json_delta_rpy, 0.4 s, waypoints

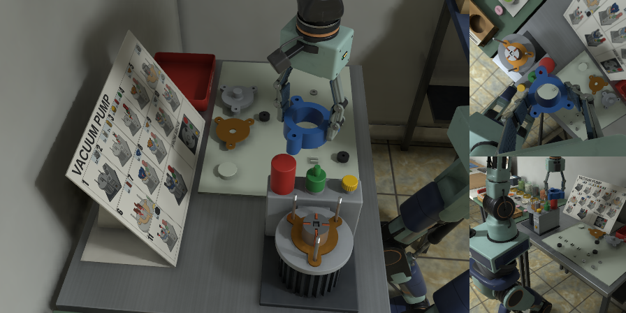R 434 0 272, 0 -1 -100, 80 -60 0, 82. Base. Camera 602 641 873, -4 -68 -73, -100 9 -2

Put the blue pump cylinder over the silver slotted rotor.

{"arm": {"position": {"x": 2.1, "y": 127.4, "z": -11.3}, "rotation": {"roll": 0.6, "pitch": 0.1, "yaw": 26.5}, "grip": 0.52}, "base": {"forward": 0.1, "left": 0.0, "turn_left": 0.0}}
